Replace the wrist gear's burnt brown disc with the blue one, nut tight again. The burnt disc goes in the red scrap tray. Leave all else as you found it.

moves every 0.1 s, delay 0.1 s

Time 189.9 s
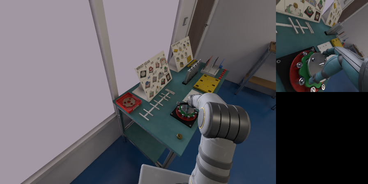C543 R585653372506600497543500590078t513494604i520584605m505585605e549562289

Rt503491498i501507498
R501500500500500501500t502493497i501507497m500507498
R501500500t499497498i499507497m499505499
Rt498499500i498504499
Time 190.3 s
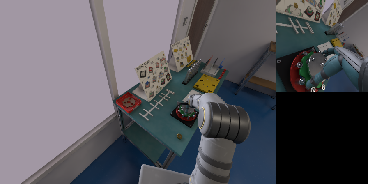C543 R585653372505600497543500590081t515485601i521592603m505594604e550562289

Rt499503501i498500500
R500500500i499501500m499501501
Rt500501500m499501500
Rt500501500m499501500
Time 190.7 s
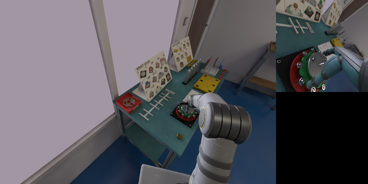C543 R585654372505600497543500590081t514487602i519593603m504597604e550562289

Rt500502501
hold
hold
R500494500t500497499
R500487500
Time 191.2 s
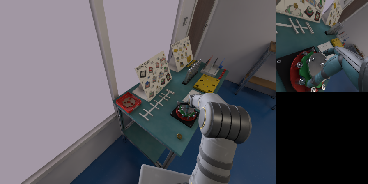C543 R584654372505600497543500590081t513488603i519595602m503598604e550562289

R499476500
R498468498500499500500
R494464490500491500500
R490465480500482501500
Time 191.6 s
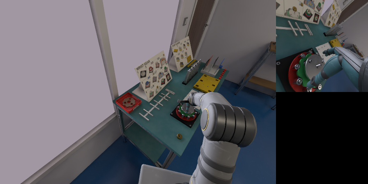C543 R584648372505600497543500590081t513485602i519595602m503598604e550560286

R486475470499471502500
R483485463499464502500
R482493460499460502500
R481497459500459502500
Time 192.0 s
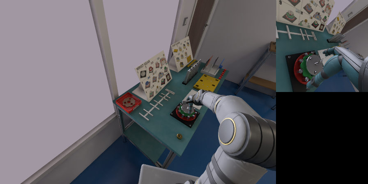C543 R580639364504600497519502598081t513485601i519595602m503598604e554555274

R479498459501458502500
R478499459501458502500
R478499459500460502500
R480500459500463503500
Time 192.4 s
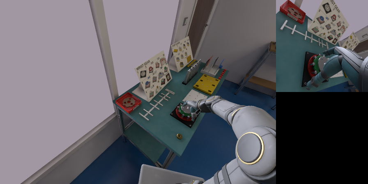C543 R574639351504600499475502597081t513485601i519595602m503598604e555552265

R483500464499469503500
R485499469499475502500
R487500474499480501500
R488504476499482501500
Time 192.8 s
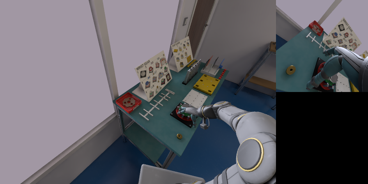C543 R568638340502600500442502582081t513485601i519595602m503598604e552551261

R489519477499483501500
R490534478499485501500
R493545483499489501500
R497547490
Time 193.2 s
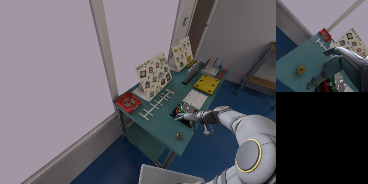C543 R564645331502600499427502568081t513485601i519595602m503598604e555552262

R499540496
R500531499
R500519501
hold
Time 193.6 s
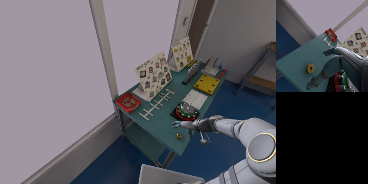C543 R564656330501600499424501565081t513485601i519595602m503598604e562554265

hold
hold
hold
Rt500501500i500499500m501498500
Rt499503501i501497501m501495501
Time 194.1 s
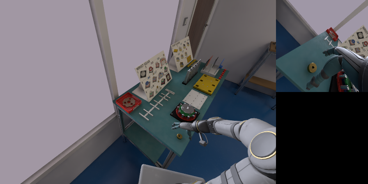C543 R564659330501600499424502565081t513485602i519595602m504598604e564555266

Ri501496502m501494501
Rt500503501i501498501m501495501
Rm501496501
Rt500502501
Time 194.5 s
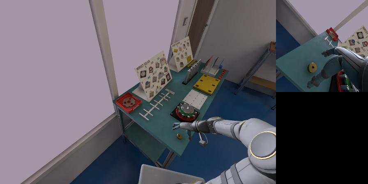C543 R564659330501600499424502565081t513489603i520590604m505591605e564555266

hold
hold
Ri500499500
R500500500t500503501i500497501m500497500
R500503499t500508501i500492501m500491500
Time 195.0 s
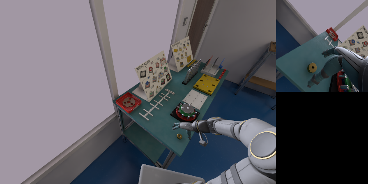C543 R564659330501600499424502565081t513490603i520589604m505590605e564555266

R500505499t500512501i500487501m500488500
R500508499t500512500i500487500m500488500
R500509500t500511500i500489500m500488500
R500510500t500505500i500498500m500497500
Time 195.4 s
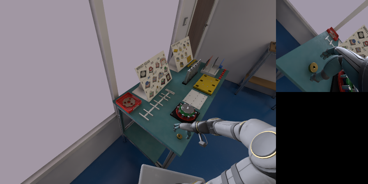C543 R564660330501600499424502565061t513503605i520575605m505576605e565555266

R501510500t501525497i499487499m500487498
R501512499t500504500i500497500m500496500
R500514499t501520497i500489499m500489498
R500514499t499492500i501503500m500502500
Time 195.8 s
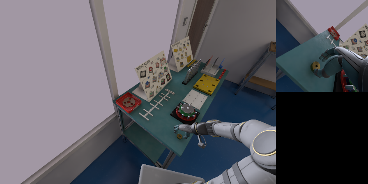C543 R564664329501600499424502565037t513517604i519566605m505567605e568557267

R500512500
R500508500t499489501m500505501
hold
hold
